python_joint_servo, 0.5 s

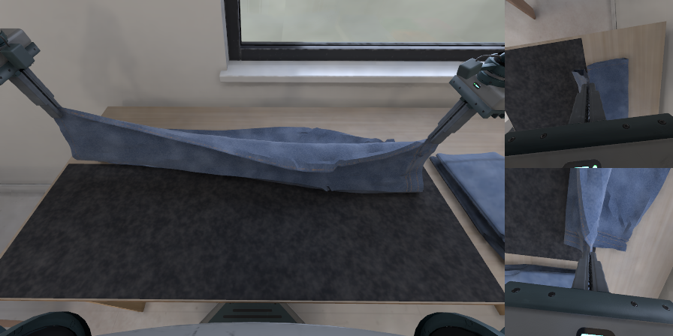R joints 116 72 -112 104 -82 90 -58, 538 -489 165, 4 0 -100, 100 -1 4, 3. L joints 108 69 -94 96 96 -99 -63, 571 501 222, 7 0 -100, 100 -2 7, 3. Torso joints 632. Base. Head 0 52. Camera 127 0 551, 62 0 -78, 0 -100 0
right.servo_j([2.031, 1.249, -1.946, 1.819, -1.437, 1.566, -1.018])
right.gripper.move(0.003)
left.servo_j([1.887, 1.200, -1.633, 1.677, 1.678, -1.725, -1.103])
left.gripper.move(0.003)
torso.move(0.632)
base.move(0.000, 0.000, 0.000)
head.move(0.002, 0.900)

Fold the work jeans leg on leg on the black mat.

right.servo_j([2.030, 1.246, -1.947, 1.817, -1.441, 1.566, -1.017])
right.gripper.move(0.005)
left.servo_j([1.885, 1.199, -1.634, 1.676, 1.675, -1.723, -1.104])
left.gripper.move(0.005)
